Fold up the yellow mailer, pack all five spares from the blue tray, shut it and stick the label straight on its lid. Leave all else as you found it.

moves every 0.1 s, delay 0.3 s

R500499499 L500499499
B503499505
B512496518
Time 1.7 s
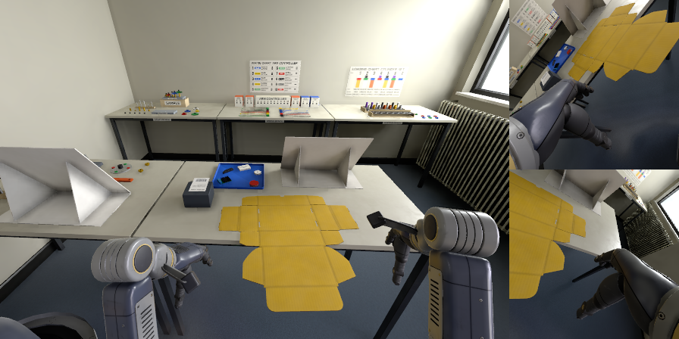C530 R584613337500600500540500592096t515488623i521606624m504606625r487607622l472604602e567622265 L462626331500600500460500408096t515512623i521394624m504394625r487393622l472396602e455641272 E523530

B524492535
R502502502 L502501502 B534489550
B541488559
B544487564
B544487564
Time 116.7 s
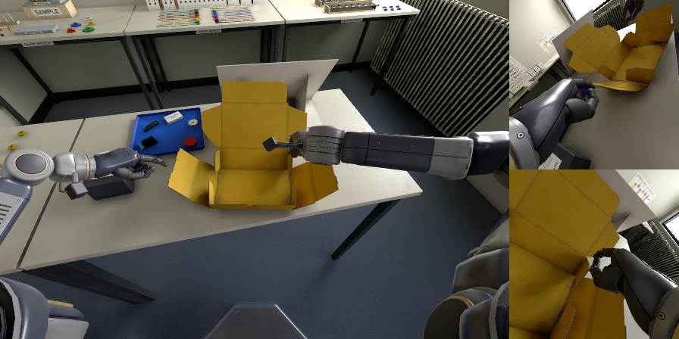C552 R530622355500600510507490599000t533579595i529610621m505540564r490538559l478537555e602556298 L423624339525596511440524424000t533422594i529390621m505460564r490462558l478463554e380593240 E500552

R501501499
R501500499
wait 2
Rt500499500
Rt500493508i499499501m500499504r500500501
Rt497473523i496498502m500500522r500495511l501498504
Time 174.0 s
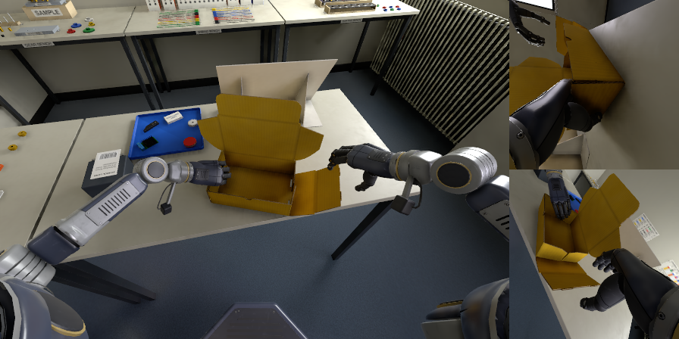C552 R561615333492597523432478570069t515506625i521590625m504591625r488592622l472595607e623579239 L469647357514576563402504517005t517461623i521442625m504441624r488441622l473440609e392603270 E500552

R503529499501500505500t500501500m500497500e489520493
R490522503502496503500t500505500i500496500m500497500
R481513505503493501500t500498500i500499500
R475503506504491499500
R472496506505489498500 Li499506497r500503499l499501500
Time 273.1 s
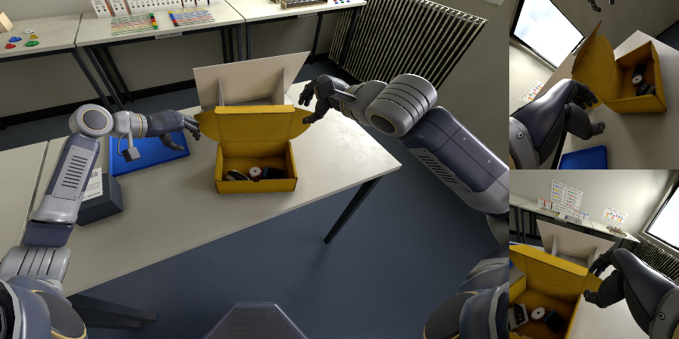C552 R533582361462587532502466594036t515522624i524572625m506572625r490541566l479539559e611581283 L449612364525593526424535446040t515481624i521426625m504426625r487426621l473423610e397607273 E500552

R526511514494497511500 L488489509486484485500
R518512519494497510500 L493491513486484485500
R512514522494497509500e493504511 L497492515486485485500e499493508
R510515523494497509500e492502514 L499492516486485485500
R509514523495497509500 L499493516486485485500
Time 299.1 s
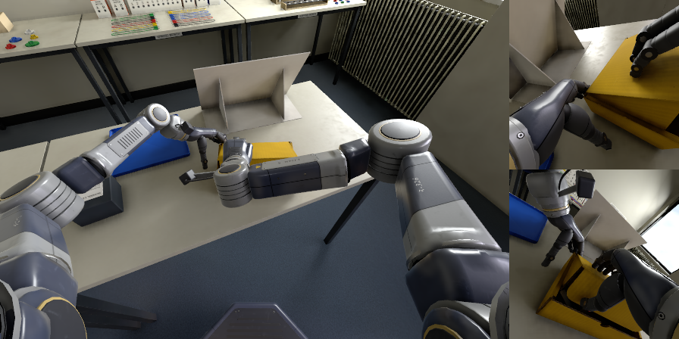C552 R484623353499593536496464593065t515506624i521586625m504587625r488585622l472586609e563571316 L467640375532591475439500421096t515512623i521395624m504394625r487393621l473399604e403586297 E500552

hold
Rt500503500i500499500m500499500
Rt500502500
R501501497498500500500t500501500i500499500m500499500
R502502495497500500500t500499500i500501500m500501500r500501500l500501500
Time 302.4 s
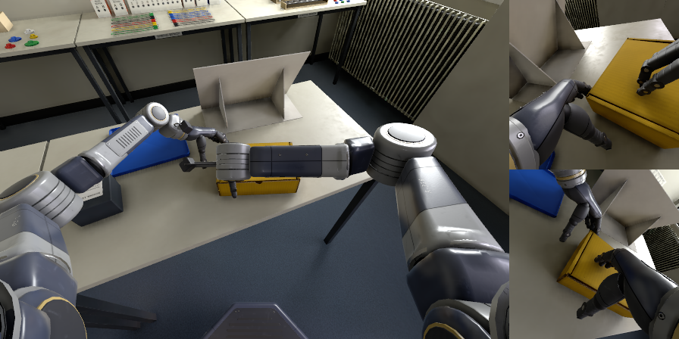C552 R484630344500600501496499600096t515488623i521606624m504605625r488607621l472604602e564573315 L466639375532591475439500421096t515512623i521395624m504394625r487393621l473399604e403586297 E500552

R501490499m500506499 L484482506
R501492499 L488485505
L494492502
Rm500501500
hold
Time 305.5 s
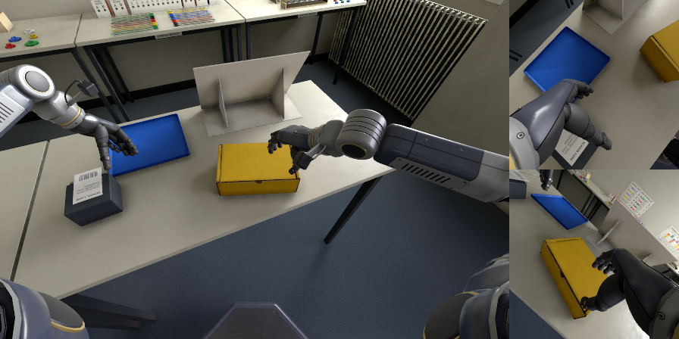C552 R518611345486598510441483579067t515508624i521588625m504592625r488589621l472597606e615564283 L405614350530583453494452412096t515512623i521395624m504394625r487393621l473399604e378559272 E500552

R544499501505477504500i500495500m500495500r500495500l500492501e495543483 L452499471487485508500e499490494
R545499500506476504500t500503500i500495500m500495500r500495500l500492501e494524493 L450499470487484508500e500492497
R538499500505479503500t500503500i500495500m500495500r500495500l500495500e495511501 L457499473489486506500e501495500
R520499499502488502500t500503500i500495500m500495500r500495500l500495500 L477499485
R505500499500496500500t500503500i500495500m500495500r500495500l500495500 L494500496499499501500
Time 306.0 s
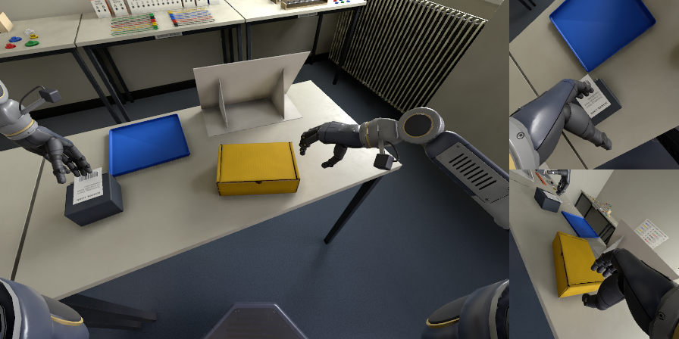C552 R540610346474596512418472550053t515514624i521580625m504584625r488581621l472590609e619583266 L380614335535575444523435428096t515512623i521395624m504394625r487393621l473399604e376553266 E500552

Rt500504500i500495500m500495500r500495500l500495500
Ri500495500m500495500r500496500l500495500
Rt500504500i500495500m500495500r500496500l500495500 L502499499
Rt500504500i500495500m500495500r500496500l500495500
Rt500504500i500495500m500495500r500496500l500495500 Li501500500r500509501l499498499
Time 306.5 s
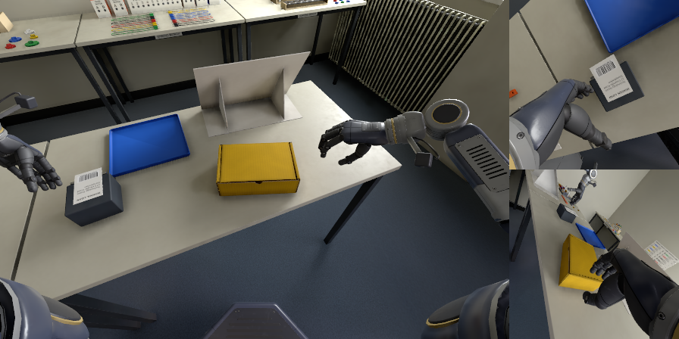C552 R552610347467594510410465528040t515518624i521572625m504575625r488572621l472579609e618586266 L366614326539571441539429441096t515512623i521395624m504394625r487393621l473399604e375552266 E500552

Rt500504500i500495500m500495500r500496500l500495500 Li502500500m501500500r500533497l501518505
Rt500504500i500494500m500495500r500496500l500495500 Li502499500m502500500r501561474l505549496
Rt500504500i500494500m500495500r500496500l500495500 Li502499500r502556449l507562471
Rt500504500i500494500m500495500r500496500l500495500 Lr500532453l504542453
Rt500505500i500494500m500495500r500496500l500495500 Ll501515463
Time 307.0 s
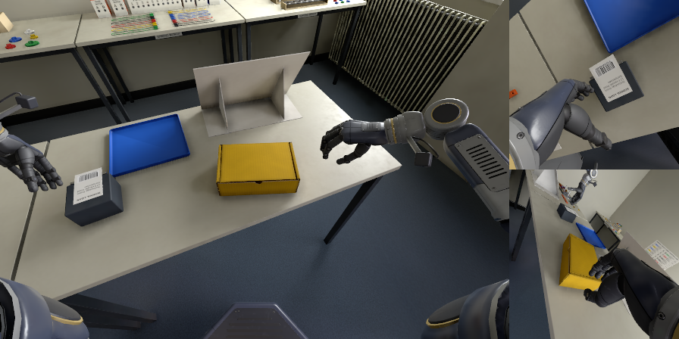C552 R552610347467594510410466528027t515524624i521564626m504568625r488566621l472571609e618586266 L366614327539571441539429441096t515512623i522395624m504394625r487405622l473402605e375552266 E500552

Rt500505500i500494500m500495500r500496500l500495500 Ll500500481
Rt500505500i500494500m500495500r500496500l500495500 Lr501500498l501500496
Rt500505500i500495500m500495500r500496500l500495500 Lr501500498l501500498
Rt500505500m500495500r500496500l500495500 Lr501500498l501500498 B504504496
Rt500505500m500495500r500496500l501495500 Lr500500498l500499498 B514513488
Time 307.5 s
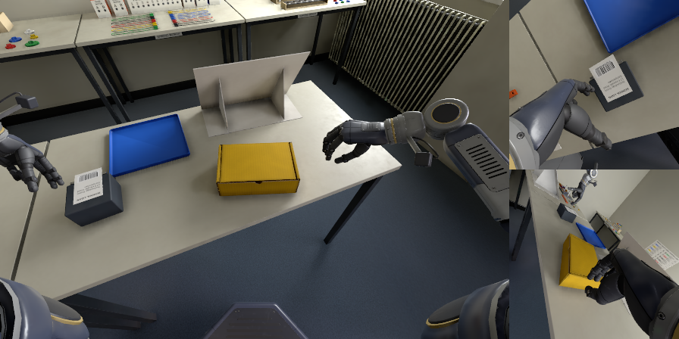C552 R552610347467594510410466528012t515530624i521555626m504560625r488560621l472563609e618586266 L366614327539571441539429441096t515512623i524394624m506394625r489460570l478462563e375552266 E500552

Rt500505500m500495500r500496500l501494500 Lr500500498 B526523479
Rt500505500r500496500 L497504504499500500500 B535529472
Rt500505500 B538532469
Rt500506498i500497498m500498499l500499500 Lr500499499 B535530472
Rt501516494i499491496m500496498 L501497497 B527523478
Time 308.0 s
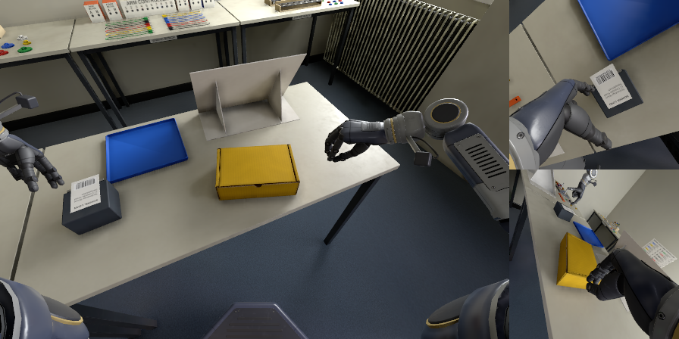C552 R552609348467594511411465528000t515537624i521551626m504553626r488554621l472556609e615586269 L366613327538571441539430440096t515512623i524394624m506394625r490460568l479461560e373552271 E500552

Rt503525488i498485493m500493496 B515512487
Rt505535480i498480490m501490495
Rt506533481i499479490m501491495
hold
hold
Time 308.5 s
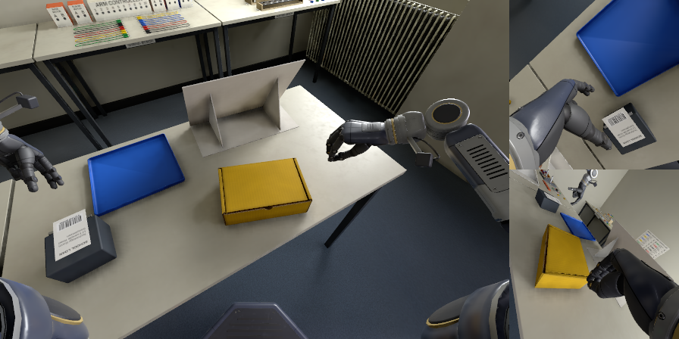C552 R553610346468594510410466528000t514543623i520551625m504549625r488551621l473553609e620586263 L367615326539570440539429442096t515512623i524394624m506394625r490460566l479461560e377552263 E500552

hold
hold
hold
hold
hold
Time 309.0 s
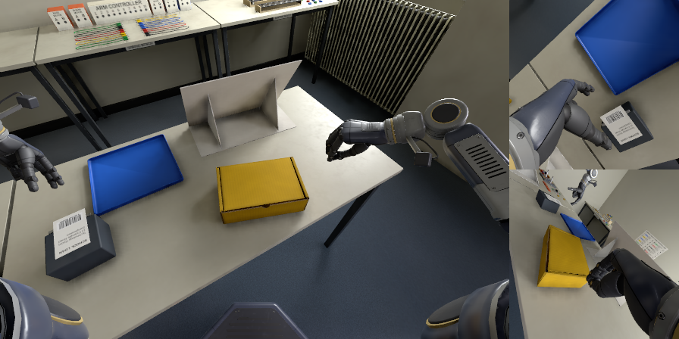C552 R552610347467594510410466528000t515546622i522551626m506549625r488551621l473553609e618586266 L366614327538571440539429441096t515512623i524394624m506394625r490460566l479461560e376552266 E500552

hold
L501505499t500492501i500513501m500509500
L501511498t500488501i500516501m500513500
L501513496t500488501i500514501m500512500
L502512496t500487500i500512500m500512500
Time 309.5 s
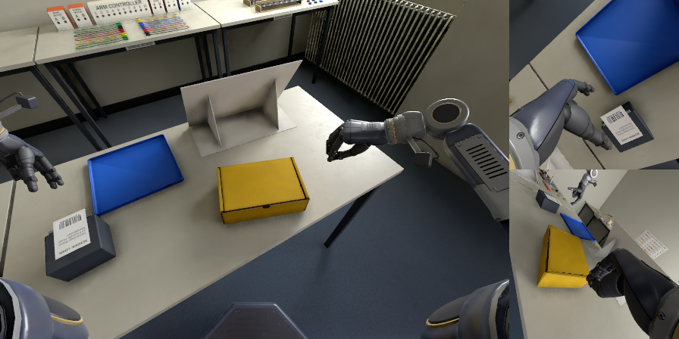C552 R552610347467594510410466528000t515546622i522551626m506549625r488551621l473553609e618586266 L366614327538571441539429441096t515512623i524394624m506394625r490460566l479461560e375552266 E500552

L502512496t500489500i500513500m500512500
L502512496t500490500i500511500m500512500
L503513495t500491500m500512500
L503514494501501500500t500490500i500505500m500505500
L505514491t500496500i500504500m500505500
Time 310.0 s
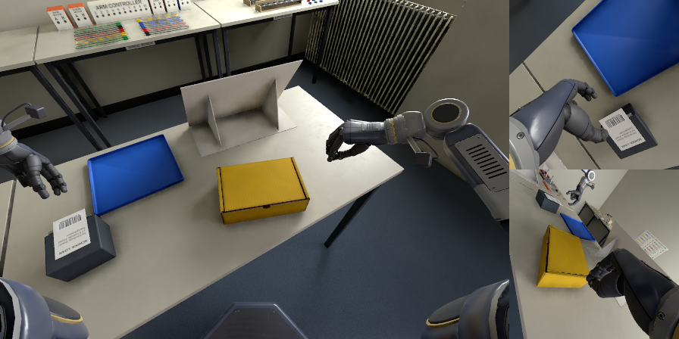C552 R552610347467594510410466528000t515546622i522551626m506549625r488551621l473553609e618586266 L367620325538571440539429441065t515494624i524416625m506413625r490460566l479461560e375556265 E500552

L508514488t500497500m500503500e497504490
L508512487t500501500i500501500m500501500e497501491
L508509487t500493499i500504499m500503499r500500499l500500499
L509504486t500497500i500501500m500501500r499500500l501500500
L509500487t500494500i500503500m500503500r500500499l500500499
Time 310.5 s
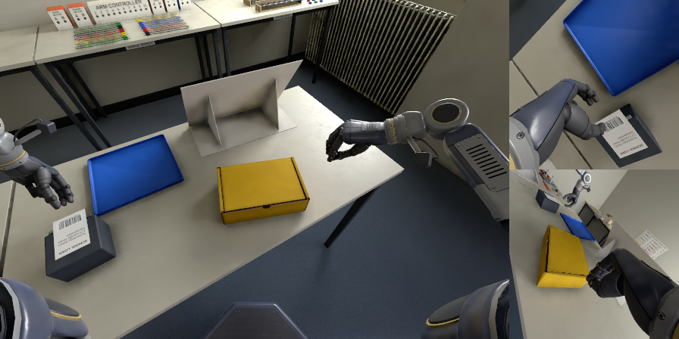C552 R552610347467594510410466528000t515546622i522551626m506549625r488551621l473553609e618586266 L369629321538571440538429440044t515484624i524425625m506424625r490460566l479461560e374559260 E500552

L508498487t500501501i500498501m500500501r500500501l500500501
L507498488t500501500
L505498492i500498500
L502499497l501500500
Lr500500499
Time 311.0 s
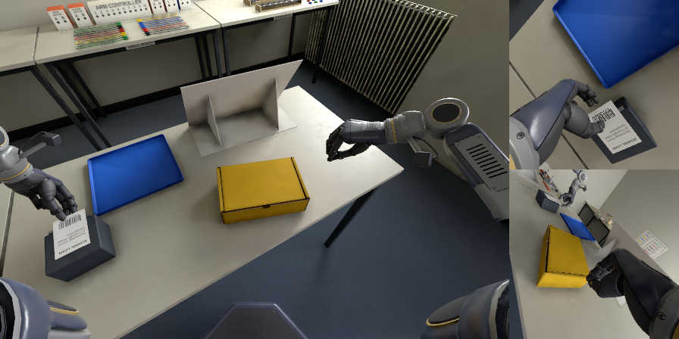C552 R552609347467594510410466528000t515546622i522551626m506549625r488551621l473553609e618586266 L373631315538571441538430440037t515479624i524428625m506427625r490460566l479461559e372559253 E500552

hold
hold
hold
Lt500495500i500505500m500505500
hold
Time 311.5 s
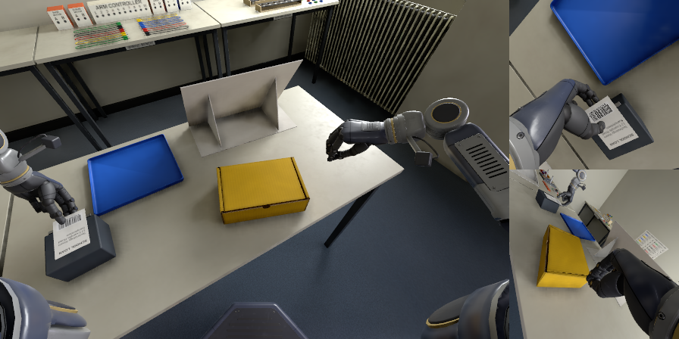C552 R552610347467594510410466528000t515546622i522551626m506549625r488551621l473553609e618586266 L375631313538571441538430440040t515481624i524426625m506426626r490460566l479461560e372559251 E500552

Li500505500m500506500
Lt500496500i500505500m500506500
Lt500497500i500505500m500506500
Lt500496500i500505500m500506500
Lt500496500i500505500m500506500
Lt500496500i500505500m500506500
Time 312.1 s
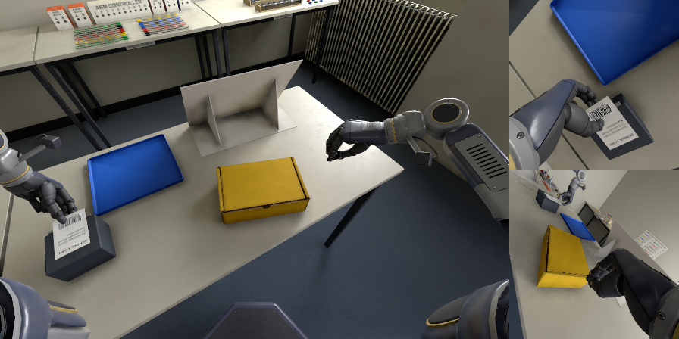C552 R552610347467594510410466528000t515546622i522551626m506549625r488551621l473553609e618586266 L375631313538571441538429440027t515475624i524433626m506434626r490460566l479461560e372559251 E500552

Lt500496500i500506500m500506500
Lt500496500i500506500m500506500
Lt500496500i500506500m500506500
Lt500496500i500506500m500506500
Lt500496500i500506499m500504499
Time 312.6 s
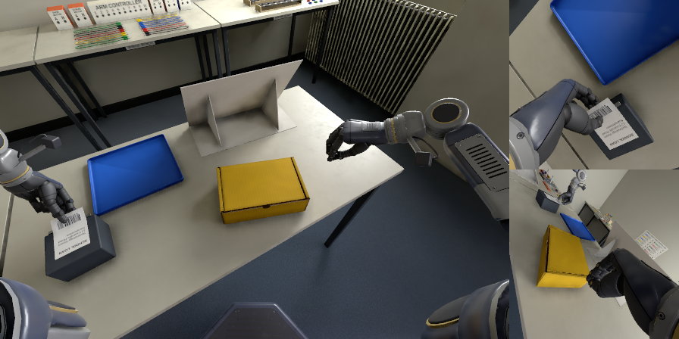C552 R552610347467594510410466528000t515546622i522551626m506549625r488551621l473553609e618586266 L375631313538571441538429440012t515469624i524441626m506443626r490460566l479461560e372559251 E500552

Lt500495500
Lt500495500i500503500
Lt500498500i500500501
Lt501487495i498506497m500507496r500500499l500500499
Lt503474488i496513493m499514492r500500497l500500497
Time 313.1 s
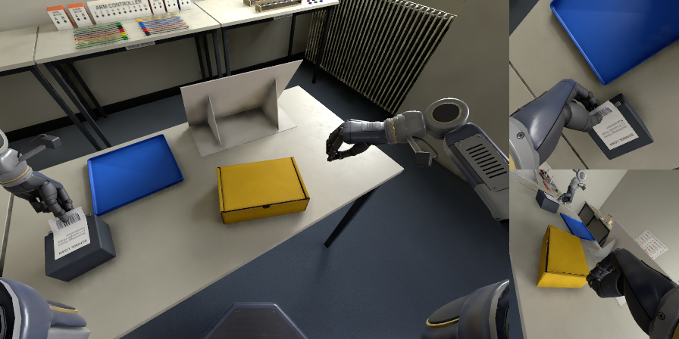C552 R552610347467594510410466528000t515546622i522551626m506549625r488551621l473553609e618586266 L375631313538571441538429440000t515464624i524449625m506449625r490460566l479461560e372559251 E500552

Lt505465480i495517490m498517489
Lt504467482i496515492m498516490r500500497l501500497
L499498500t505467482i496516492m499517490r500500497l501499497
L500493499
L501487497t504468483r500500497l500500498
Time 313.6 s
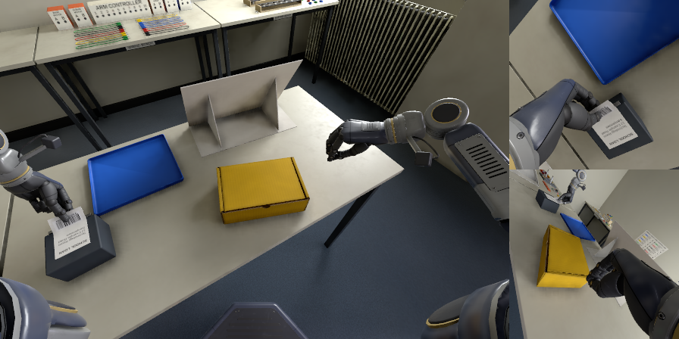C552 R552609347467594510410466528000t515546622i522551626m506549625r488551621l473553609e617586266 L375631313538571440538429440000t515460623i523450624m506450624r490460563l479461557e372559251 E500552

L502484495r500500497l500500498
L503483494
L504481493e500488496
L505479492r500499498l500499498e500487495
L505477491e501486492
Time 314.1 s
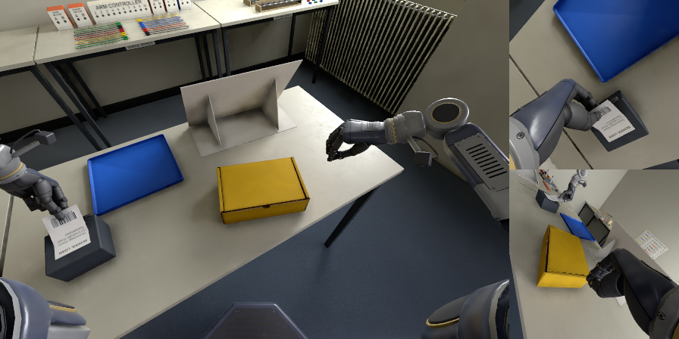C552 R552610347467594510410466528000t515546622i522551626m506549625r488551621l473553609e618586266 L375625312538571441538430440000t515460623i522450625m506451625r490460559l479460553e372557249 E500552

L506476491
L506473491r499499499l500499499
L506470490
L506469490
L505471491r500498499e503483494
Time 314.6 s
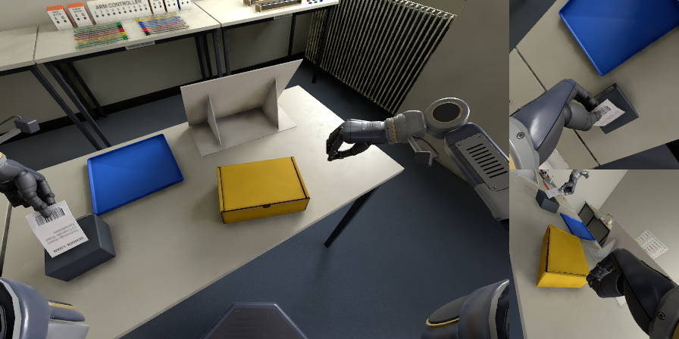C552 R552609347467594510410466528000t515546622i522551626m506549625r488551621l473553609e618585266 L378613308538571441538430440000t515460623i522450625m506451625r491459557l479459551e372549245 E500552

L504482495
L502493498
hold
hold
hold
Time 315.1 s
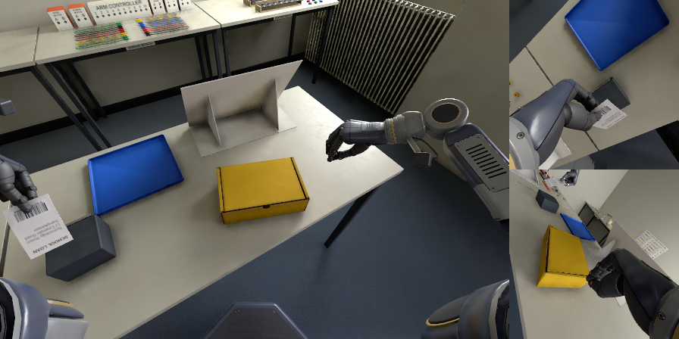C552 R552610347467594510410466528000t515546622i522551626m506549625r488551621l473553609e617586266 L380601304538571441539430440000t515460623i522450625m506451625r490457556l478458551e373542240 E500552

hold
L500500498
hold
L500500499
hold
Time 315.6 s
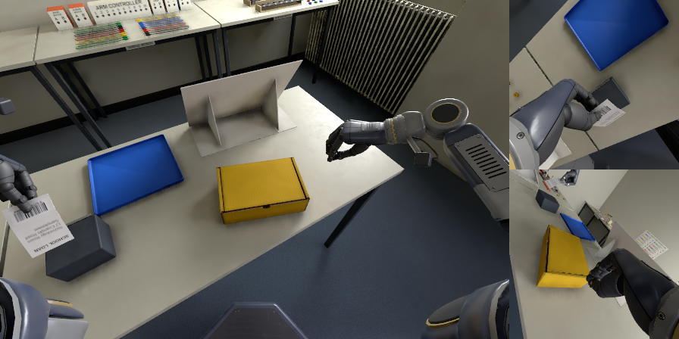C552 R552610347467594510410466528000t515546622i522551626m506549625r488551621l473553609e618586266 L380600304538571441538430440000t515460623i522450625m506451625r490457556l478458551e373542240 E500552

Lt503468483i497516492
hold
L513499503500501500500
L536500511500503500500
L552500517500504500500i496515493e501498524
L556500519500505500500
L556499519500505500500
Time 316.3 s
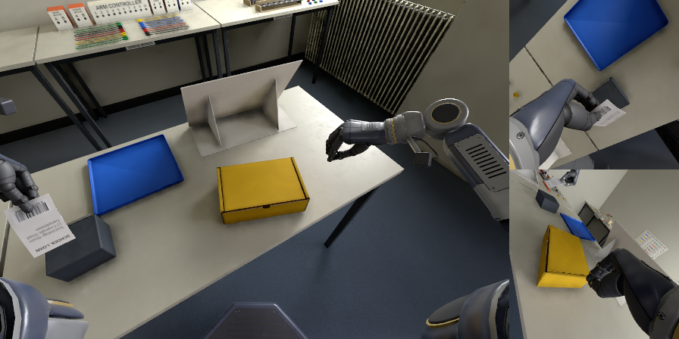C552 R552610347467594510410466528000t515546622i522551626m506549625r488551621l473553609e618586266 L382601305538571440538429440000t515460623i523450625m506451625r490457556l478458551e373542241 E500552

L556499519500505500500t502468483i495513494m498517489
L555500518500505500500e507509542
L555500518500505499500e510511544
L555500518500505499500i498518491e514511545
L555500518500505500500i498519490m498515490e519507546
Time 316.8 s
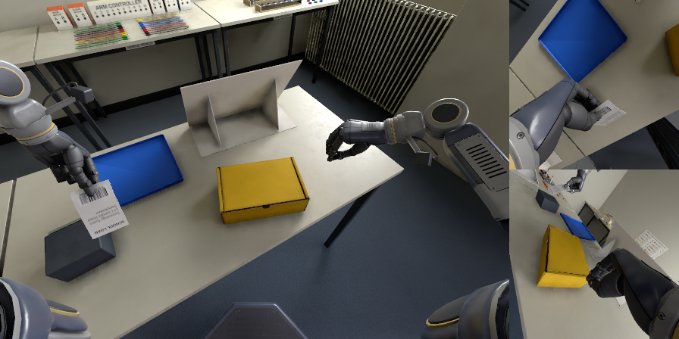C552 R552610347467594510410466528000t515546622i522551626m506549625r488551621l473553609e617586266 L412601315532571437532429437000t515460623i524450625m506451625r490457556l478458551e375542257 E500552

L555500518501505500500e524501545
L555500518501504500500i497516492
L554500517500504500500i496512494
L552501517500505499500e535503540
L550503516501505499500i496514493e536502535
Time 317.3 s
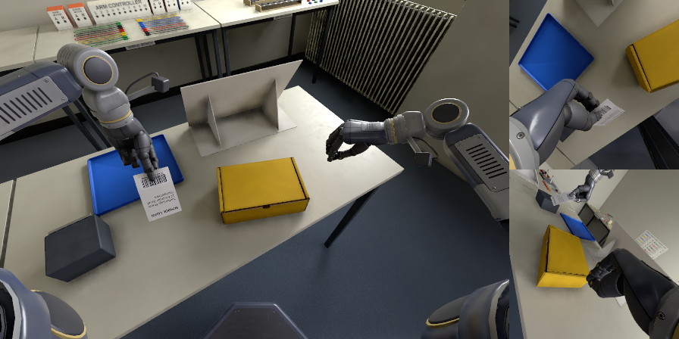C552 R552610347467594510410466528000t515546622i522551626m506549625r488551621l473553609e618586266 L439601324526570434526429435000t516460623i523450625m506452624r490457556l478458551e384546282 E500552

L548505515501504500500i495513494e539502532
L546506515500504500500i494510495m498517489e539505528
L544507514500504499500e540506525
L542508514501504499500i497517492
L541508514501503500500
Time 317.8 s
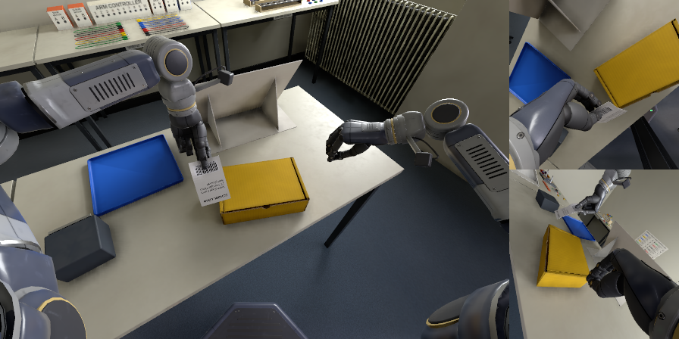C552 R552610347467594510410466528000t515546622i522551626m506549625r488551621l473553609e617586266 L468602334520571432520429432000t516460623i527452624m506451625r490457556l478458551e403547303 E500552

L541508513500503500500
L541508513501504500500i496515492e546506513
L531507510501503500500e535503507
L514503503
hold
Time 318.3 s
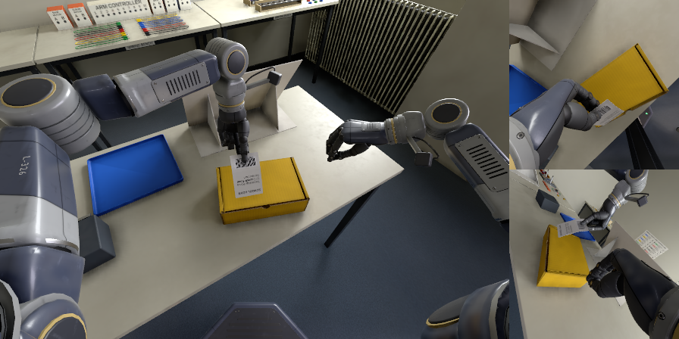C552 R552610346467594510410466528000t515546622i522551626m506549625r488551621l473553609e617586266 L492606343515570430515429431000t515460623i524450625m506451625r490457556l478458551e426551314 E500552

hold
L498499499
L499501499501501498500
L499505498501504496500
L498508498501506494500
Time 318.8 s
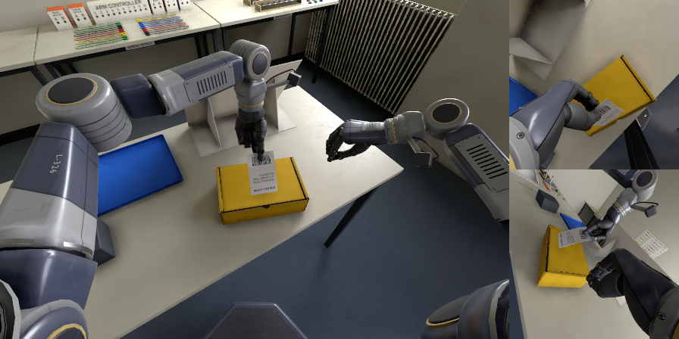C552 R552610346467594510410466528000t515546622i522551626m506549625r488551621l473553609e617586266 L502609346512571430513429431000t515460623i523449625m506451624r490457556l478458551e435552316 E500552

R497499498 L498508498501506494500
R492501496500501500500 L498508498501504495500
R485504493500502500500 L498508499501502497500
R476507489500503500500 L498509501501501498500
R469510485500504500500e499506495 L498510504
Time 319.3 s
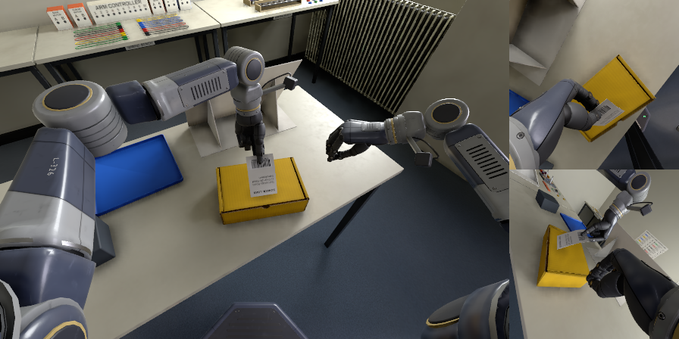C552 R552610346467594510410466528000t515546622i522551626m506549625r488551621l473553609e617586266 L502611346512571430504430429000t515460623i523449625m506451624r490457556l478458551e432555316 E500552

R463512483500505500500e499505495 L497511507
R461512482500505500500e498506497 L498511507
R460512483501505500500e497505502 L498512506
R461513485501504500500e497503507 L498512506
R463512488500503500500 L498511505
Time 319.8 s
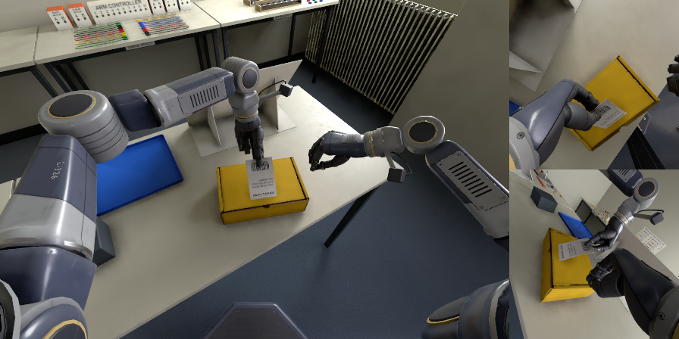C552 R538615341468594512412466534000t515546622i522551626m506549625r488551621l473553609e617589263 L502618348513571431498430428000t515460623i523449625m506451624r490457556l478458551e432558316 E500552

R464512493 L498510503
R466511496 L499508501
R469511497 L499505501
R474511497 L499503500
R481510498e491503512
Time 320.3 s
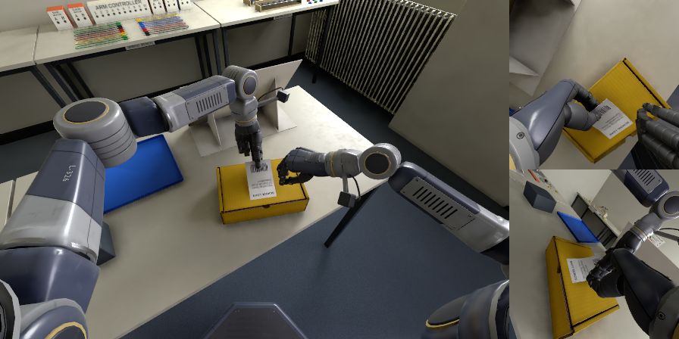C552 R518622334469594514415466540000t515546622i522551626m506549625r488551621l473553609e614590268 L501624352513571431498430428000t515460623i523449625m506451624r490457556l478458551e434562316 E500552

R488510498e494503507
R494512499e496506502 Lt501469483i497515493
R498510499
Li497517492
Rt505529483 Li500520489
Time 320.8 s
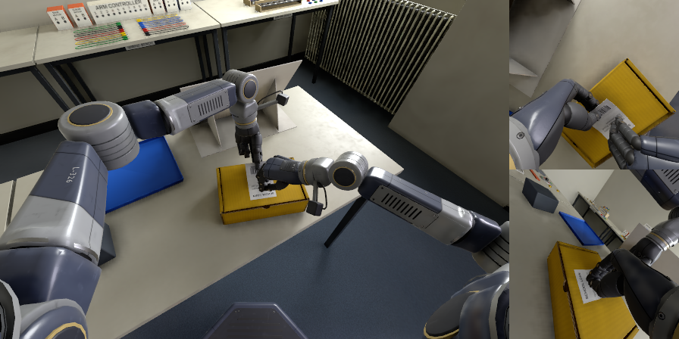C552 R506628333469594514415466540000t515546622i522551626m506549625r488551621l473553609e609593275 L501626352513571431498430428000t515460623i523450625m506451624r490457556l478458551e435563316 E500552

R500502499
Li497514494m498517489
hold
Li496511495
L499499499t498468483i495508496m498516489
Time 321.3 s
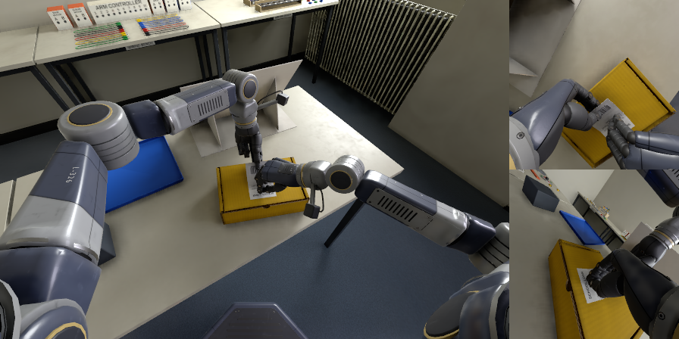C552 R505630334469594515415465539000t515546622i522551626m506549625r488551621l473553609e609594275 L501626352513571431498430428000t516460623i523450625m506452624r490457556l478458551e434563317 E500552

Li495509495
Li496513493
hold
hold
Lt499483493i499507497m499509495
